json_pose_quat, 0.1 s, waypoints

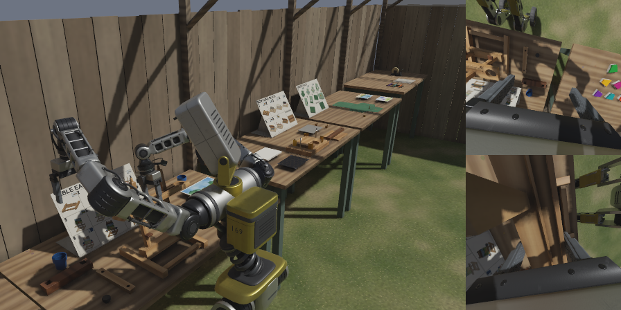R 437 10 250, -18 -1 -98, -98 -3 18, 72. L 325 397 477, 0 0 -100, 0 100 0, 110. Base. Camera -712 946 1036, 56 -73 -38, -79 -61 0
{"right": {"position": [0.437, 0.010, 0.250], "rotation": [0.068, 0.714, -0.694, -0.062], "gripper": 0.072}, "left": {"position": [0.325, 0.397, 0.477], "rotation": [0.000, 0.000, 1.000, 0.000], "gripper": 0.110}, "base": [0.000, 0.000, 0.000]}

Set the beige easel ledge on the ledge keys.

{"right": {"position": [0.420, 0.008, 0.169], "rotation": [0.064, 0.712, -0.697, -0.064], "gripper": 0.062}, "left": {"position": [0.326, 0.396, 0.477]}}
